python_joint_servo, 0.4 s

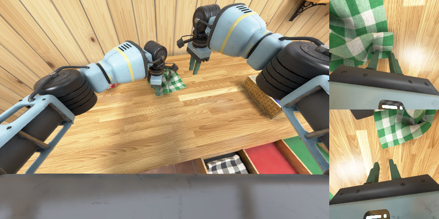R joints 122 10 -86 41 -92 93 -82, 684 -144 909, 0 0 -100, 92 39 1, 28. L joints 111 4 -84 53 -100 89 -45, 628 37 817, 0 0 -100, -100 5 0, 28. Torso joints 358. Base. Head 0 55. Camera 203 0 1248, 57 0 -82, 0 -100 0
right.servo_j([2.126, 0.167, -1.502, 0.712, -1.611, 1.629, -1.426])
right.gripper.move(0.028)
left.servo_j([1.941, 0.074, -1.468, 0.926, -1.753, 1.550, -0.779])
left.gripper.move(0.028)
torso.move(0.358)
base.move(0.000, 0.000, 0.000)
head.move(0.001, 0.960)

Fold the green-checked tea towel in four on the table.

left.servo_j([1.934, 0.082, -1.471, 0.943, -1.756, 1.545, -0.769])
